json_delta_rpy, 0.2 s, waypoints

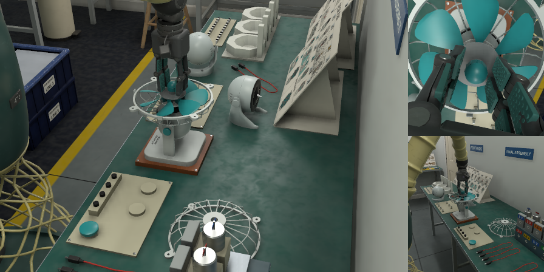R 604 73 214, 0 1 -100, -96 27 1, 39. Base. Camera 858 -1042 844, -13 81 -57, 99 15 -1

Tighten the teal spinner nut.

{"arm": {"position": {"x": -0.3, "y": 0.2, "z": -0.1}, "rotation": {"roll": 0.0, "pitch": 0.0, "yaw": 1.8}}, "base": {"forward": 0.0, "left": 0.1, "turn_left": 0.0}}
